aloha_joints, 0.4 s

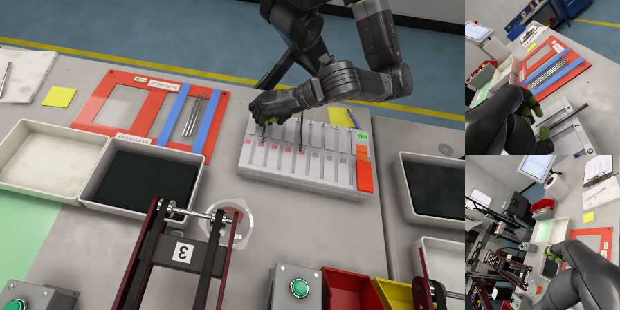R joints 110 19 -61 119 -120 87 -10, 390 98 490, 33 92 -19, 83 -38 -40, 96, tips 15 -12 123, 21 106 124, 4 106 125, -13 107 122, -28 104 102. L joints -1 49 21 112 82 -81 -36, 386 371 70, 10 -10 -99, -71 69 -15, 7, tips 18 -31 106, 18 -63 107, 6 -44 74, -10 -40 66, -21 -39 60. Torso joints 311. Camera 757 706 641, -35 -43 -83, -82 56 5
[-0.015, 0.848, 0.372, 1.954, 1.424, -1.417, -0.627, 0.07, 0.018, -0.031, 0.106, 0.018, -0.063, 0.107, 0.006, -0.044, 0.074, -0.010, -0.040, 0.066, -0.021, -0.039, 0.060, 1.921, 0.330, -1.057, 2.069, -2.087, 1.513, -0.179, 1.00, 0.015, -0.012, 0.123, 0.021, 0.106, 0.124, 0.004, 0.106, 0.125, -0.013, 0.107, 0.122, -0.028, 0.104, 0.102, 0.311]

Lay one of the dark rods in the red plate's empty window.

[-0.032, 0.831, 0.334, 1.932, 1.385, -1.392, -0.653, 0.08, 0.018, -0.031, 0.106, 0.018, -0.063, 0.108, 0.006, -0.044, 0.075, -0.009, -0.040, 0.066, -0.021, -0.039, 0.060, 1.922, 0.330, -1.056, 2.069, -2.087, 1.513, -0.180, 1.00, 0.015, -0.012, 0.123, 0.021, 0.106, 0.124, 0.004, 0.106, 0.125, -0.013, 0.107, 0.122, -0.028, 0.104, 0.102, 0.311]
